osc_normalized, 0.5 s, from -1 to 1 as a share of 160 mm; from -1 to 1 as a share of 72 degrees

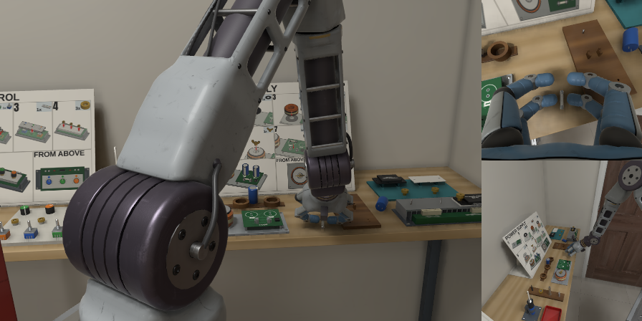R 897 35 22, 66 26 -70, 35 -93 -1, 17, tips 18 -18 130, 18 15 130, -18 15 130, -18 -15 130. Base. Camera -15 -300 476, 81 49 -32, 51 -86 -2

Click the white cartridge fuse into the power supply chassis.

[0.001, -0.001, -0.041, 0.000, 0.000, 0.000, 0.76, 0.000, 0.025, 0.001, 0.000, 0.000, 0.001, 0.000, -0.001, 0.001, 0.000, -0.001, 0.001, 0.000, 0.000, 0.000]
